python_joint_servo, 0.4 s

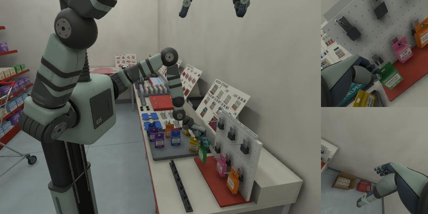R joints 154 -2 0 25 29 -93 -27, 526 -211 1554, 0 0 -100, 100 0 0, 81, tips 13 -10 103, 18 89 104, 3 89 105, -11 90 102. L joints 124 19 -4 117 0 40 11, 513 298 960, 21 -16 -96, -88 -45 -12, 0, tips 13 -34 104, 20 -46 105, 6 -44 105, -9 -36 49. Torso joints 841. Base. Camera 545 -596 1523, -26 89 -38, 96 28 0
right.servo_j([2.696, -0.042, -0.006, 0.433, 0.501, -1.623, -0.466])
right.gripper.move(0.081)
right.move_thumb(0.013, -0.010, 0.103)
right.move_index(0.018, 0.089, 0.104)
right.move_middle(0.003, 0.089, 0.105)
right.move_ring(-0.011, 0.090, 0.102)
left.servo_j([2.163, 0.326, -0.069, 2.040, 0.008, 0.699, 0.184])
left.gripper.move(0.000)
left.move_thumb(0.013, -0.034, 0.104)
left.move_index(0.020, -0.046, 0.105)
left.move_middle(0.006, -0.044, 0.105)
left.move_ring(-0.009, -0.036, 0.049)
torso.move(0.841)
base.move(0.000, 0.000, 0.000)

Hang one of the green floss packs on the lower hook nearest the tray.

left.servo_j([2.089, 0.320, -0.081, 1.910, -0.040, 0.713, 0.118])
left.move_thumb(0.013, -0.039, 0.102)
left.move_index(0.019, -0.043, 0.104)
left.move_middle(0.005, -0.041, 0.104)
